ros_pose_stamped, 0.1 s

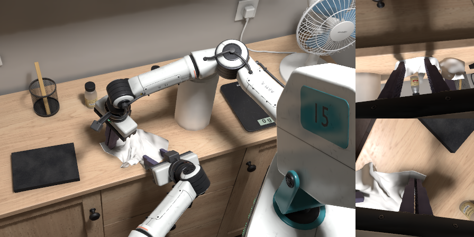R 601 -207 858, 17 -6 -98, 92 -35 18, 4. L 459 -220 858, 62 -49 -61, 62 79 0, 46. Camera 176 516 1962, 19 -62 -76, -92 -39 9
right_pose: {position: {x: 0.6012, y: -0.2067, z: 0.8577}, orientation: {x: 0.819, y: 0.566, z: 0.053, w: 0.074}}
right_gripper: {position: 0.0036}
left_pose: {position: {x: 0.4594, y: -0.2203, z: 0.8579}, orientation: {x: 0.293, y: 0.849, z: -0.143, w: 0.416}}
left_gripper: {position: 0.0456}

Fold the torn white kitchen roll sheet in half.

right_pose: {position: {x: 0.6009, y: -0.2067, z: 0.8539}, orientation: {x: 0.819, y: 0.567, z: 0.053, w: 0.074}}
right_gripper: {position: 0.0068}
left_pose: {position: {x: 0.4596, y: -0.2205, z: 0.8569}, orientation: {x: 0.294, y: 0.849, z: -0.143, w: 0.415}}
